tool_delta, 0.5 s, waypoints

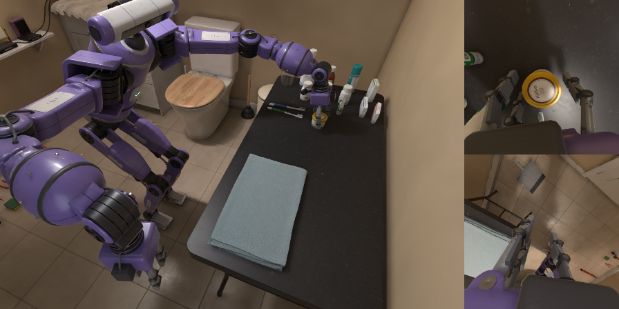R -199 633 227, 0 100 0, -100 0 4, 40. L 426 801 997, 19 98 -8, -38 0 -92, 88. Camera 833, 0 72 69, 100 0 0

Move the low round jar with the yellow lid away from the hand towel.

R500500500 L500500500500500500467
